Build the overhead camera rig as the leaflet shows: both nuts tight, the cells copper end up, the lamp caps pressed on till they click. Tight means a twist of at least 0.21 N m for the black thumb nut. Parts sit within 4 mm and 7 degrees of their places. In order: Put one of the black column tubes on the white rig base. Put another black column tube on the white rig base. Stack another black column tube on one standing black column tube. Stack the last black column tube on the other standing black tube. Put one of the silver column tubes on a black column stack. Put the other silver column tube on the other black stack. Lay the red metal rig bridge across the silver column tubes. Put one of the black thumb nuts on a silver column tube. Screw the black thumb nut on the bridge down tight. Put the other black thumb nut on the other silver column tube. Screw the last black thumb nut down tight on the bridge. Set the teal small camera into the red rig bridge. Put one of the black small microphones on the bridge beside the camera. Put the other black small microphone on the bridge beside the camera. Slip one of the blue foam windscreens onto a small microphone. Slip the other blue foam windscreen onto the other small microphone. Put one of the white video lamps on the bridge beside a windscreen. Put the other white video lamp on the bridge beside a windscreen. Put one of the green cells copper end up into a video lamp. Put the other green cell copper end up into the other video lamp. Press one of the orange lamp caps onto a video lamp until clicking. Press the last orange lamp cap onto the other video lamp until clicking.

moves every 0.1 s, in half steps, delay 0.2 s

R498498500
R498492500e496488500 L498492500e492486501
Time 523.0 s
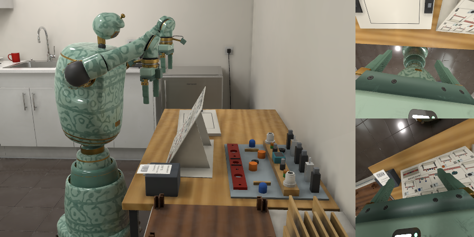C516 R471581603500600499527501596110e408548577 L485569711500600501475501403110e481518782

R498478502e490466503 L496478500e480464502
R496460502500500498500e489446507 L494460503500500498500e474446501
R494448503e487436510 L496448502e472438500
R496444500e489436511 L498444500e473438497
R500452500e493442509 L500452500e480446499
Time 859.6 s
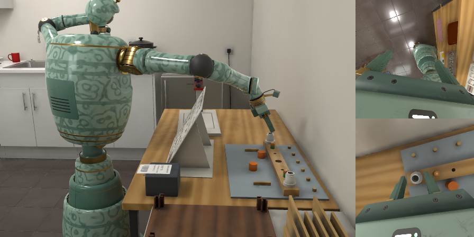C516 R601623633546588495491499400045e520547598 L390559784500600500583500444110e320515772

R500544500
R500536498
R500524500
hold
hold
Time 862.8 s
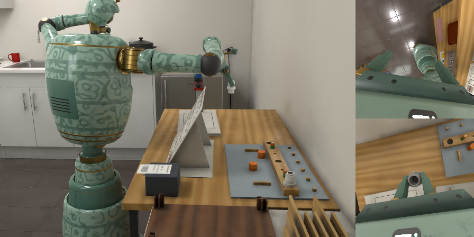C516 R562582695547588496492499400031e531548627 L390559784500600500583500444110e320515772

R446452586
R446454586
R446454586
R446454586
R446456586e474444585
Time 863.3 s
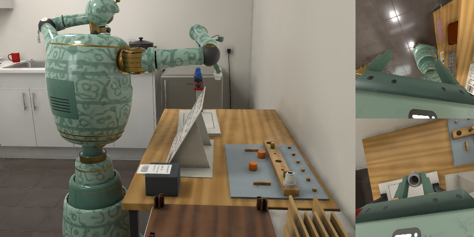C516 R548570718547588496493499400031e531539651 L390559784500600500583500444110e320515772

R446456586e466442585
R446454586502498498500
R445456588
R446462586502498500500e445458579
R449472580
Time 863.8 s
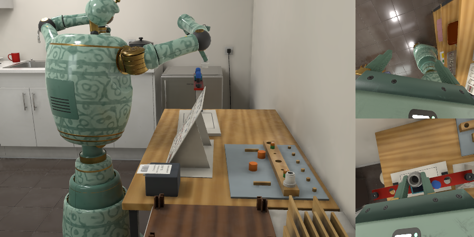C516 R536559739547588496494499400031e524528670 L390559784500600500583500444110e320515772

R454488573
R457504567
R461524558
R464540550502498498500
R470558543
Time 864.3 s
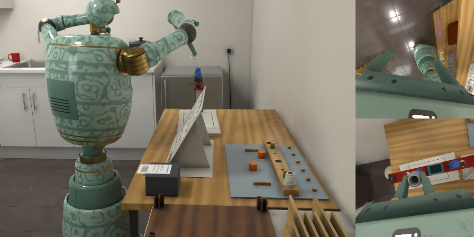C516 R522557761547588497494499400031e507523693 L390559784500600500583500444110e320515772

R476566534502498500500
R482560521
R490546512
R495524503
R498508500
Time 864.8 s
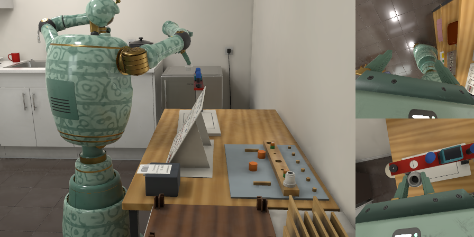C516 R516572769547588498495500400031e503532700 L390559784500600500583500444110e320515772

hold
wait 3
R500498498
R501496496
hold
R500498498
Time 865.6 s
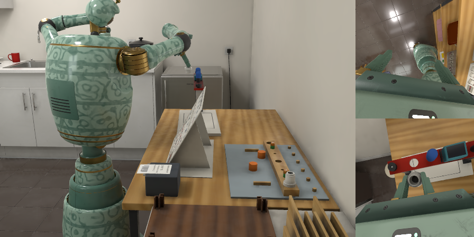C516 R516573769547588498495500400031e503533700 L390559784500600500583500444110e320515772

hold
hold
R518500499
R537502499
R555504498500500502500
R559506499
